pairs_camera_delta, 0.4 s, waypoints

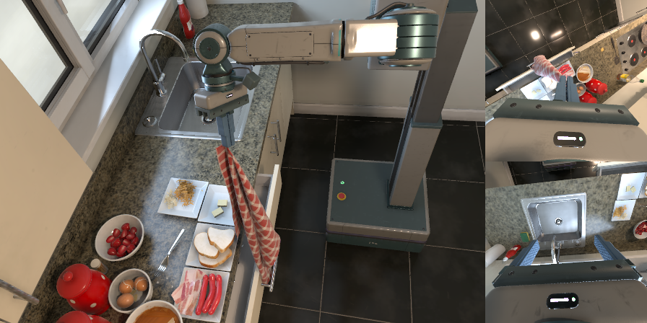R -167 -593 1282, 16 59 80, -20 81 -55, 110. L -32 -47 865, 11 88 46, -70 39 -59, 1. Camera 2176, -15 -59 -80

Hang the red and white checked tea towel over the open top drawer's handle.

R: position x=+0 y=+1 z=+0 | L: position x=-5 y=+53 z=+8 rotation rx=-1.6 ry=+2.9 rz=-4.4 grip=-1
